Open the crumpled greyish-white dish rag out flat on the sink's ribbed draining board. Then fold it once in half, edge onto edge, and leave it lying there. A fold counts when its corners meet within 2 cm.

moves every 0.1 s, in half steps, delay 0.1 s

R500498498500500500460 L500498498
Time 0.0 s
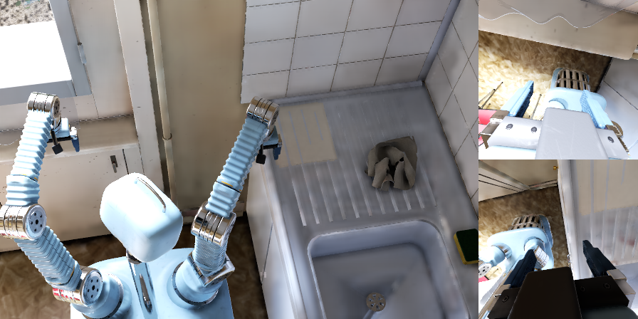C559 R524926505500600500599500517094e493907443 L375947522500600500598500518094e366912446

R511498495496492498460
R527500493491480491460
R545504488485466487460
R558506485482454482467
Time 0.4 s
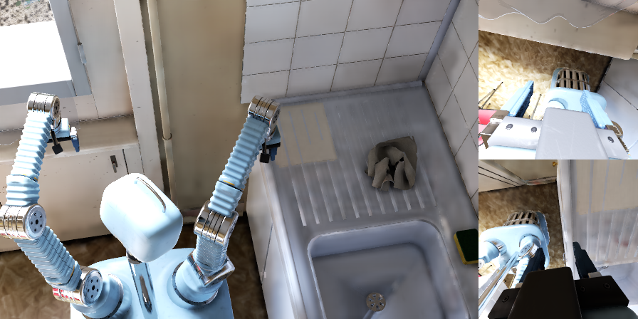C559 R528926504505600495596496529042e495907444 L375947522500600500598500518094e366912446

R568506482480448480500 L500496498
R572506481478444478500
R574506481476442478500
R576506483476442478500
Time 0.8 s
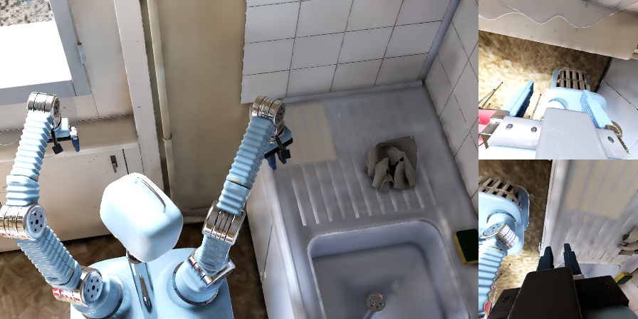C559 R542928501523596485578491562024e500908444 L375947522500600500598500518094e366912446

R576504485476442478500e501500490
R576504485476442476500
R572504485476444476500
R572504487476444476500
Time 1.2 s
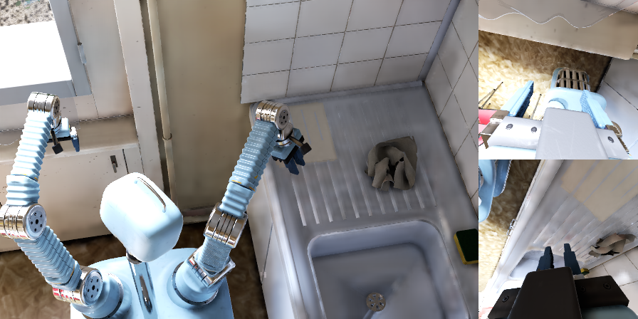C559 R555929499540590483551494586024e501908442 L375947522500600500598500518094e366911446

R569504489476442476500
R567504490476442478500
R565506492476442478500
R565506492478442478500
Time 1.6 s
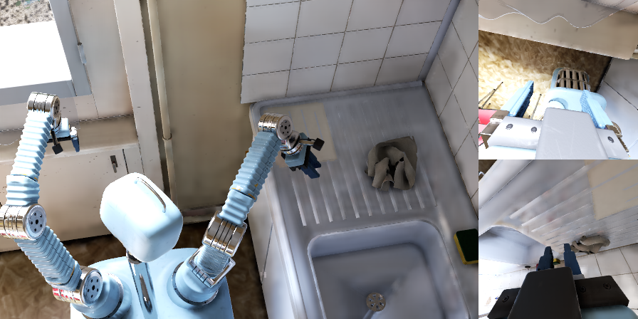C559 R570931497561578489509506599024e500909435 L375947522500600500598500518094e366911446

R577512489478442476500
R598518485478442476500
R610526484476442478500e507510467
R608528484478442478500
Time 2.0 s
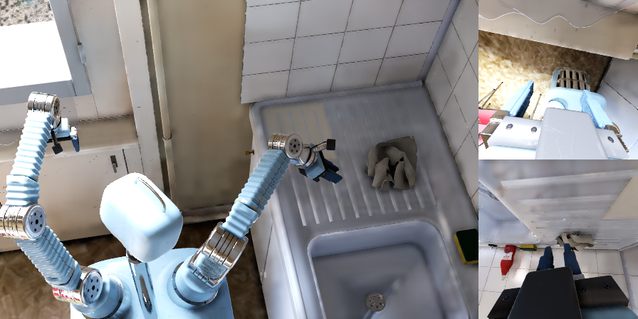C559 R588935495573568504473523594024e501910427 L375947522500600500598500518094e366911446

R598528487480444478500
R584526488482450480500
R567522490486460483500
R551516491487468487500
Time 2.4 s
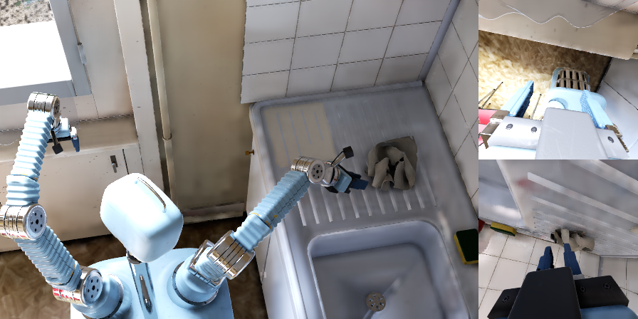C559 R605941493577560521448540576024e505912423 L375947522500600500598500518094e366911446

R533508493493480491500
hold
R504498498500498498500
hold
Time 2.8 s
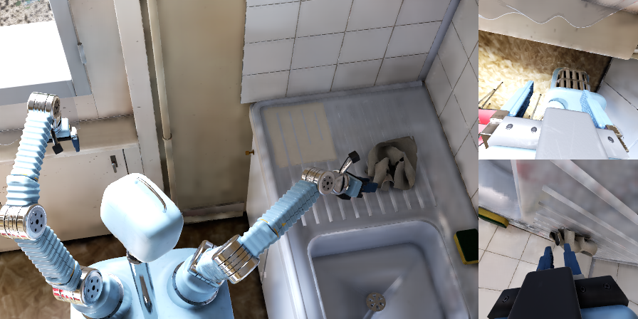C559 R609942493578557526443545569024e507913421 L375947522500600500598500518094e366911446

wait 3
R498494496
hold
hold
R498496498
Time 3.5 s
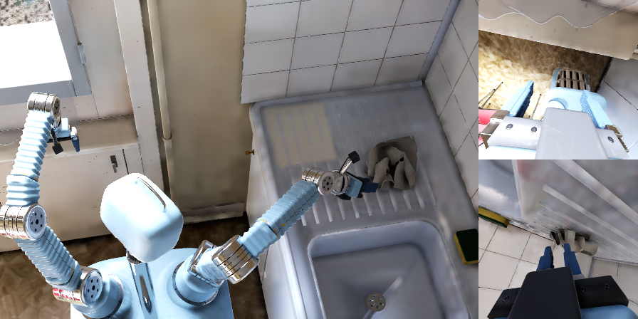C559 R609942492578557526443545569024e507913421 L375947522500600500598500518094e366911446

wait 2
R518514504502500500500
R539530510504502500500
R551542515504504500500
R551540513504504498500
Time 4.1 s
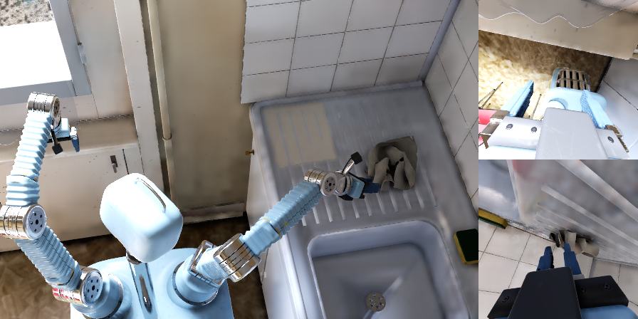C559 R613945493578557527444544570024e509913423 L375947522500600500598500518094e366911446

R545536510504504498500
R535528507
R520514504
hold
